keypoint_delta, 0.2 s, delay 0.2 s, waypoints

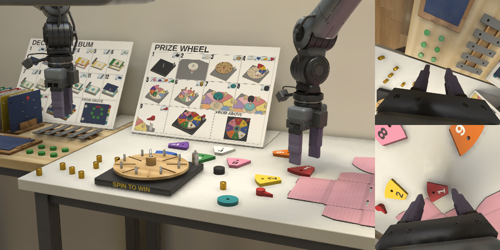R 277 378 1194, 0 100 0, 73 0 68, 68. L -340 312 1393, 0 100 0, 23 0 97, 38. Base. Camera 421, 0 24 97, 100 1 0

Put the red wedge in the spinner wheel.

R500506500499500501501500499 L501500499500500500500500500 B501500500
